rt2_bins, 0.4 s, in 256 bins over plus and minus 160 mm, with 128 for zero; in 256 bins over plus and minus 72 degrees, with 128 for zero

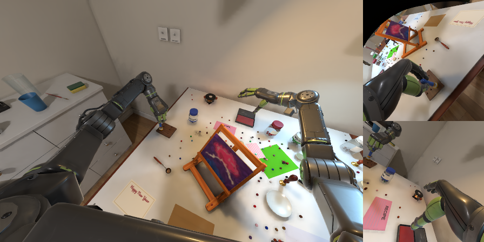R 660 -250 167, 28 41 -87, 48 73 50, 96, tips 15 -12 123, 21 106 124, 4 106 125, -13 107 122, -28 104 102. L 527 213 92, 1 1 -100, 60 80 1, 5, tips 15 -35 124, 23 -55 125, 5 -56 125, -10 -43 56, -22 -42 51. Base. Head 10 48. Camera 102 13 592, 66 12 -74, 17 -98 0

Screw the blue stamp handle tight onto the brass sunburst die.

0 128 128 128 128 128 128 0 128 128 128 128 128 128 128 128 128 128 128 128 128 128 128 128 128 128 128 128 128 255 128 128 128 128 128 128 128 128 128 128 128 128 128 128 128 128 128 128 128 128
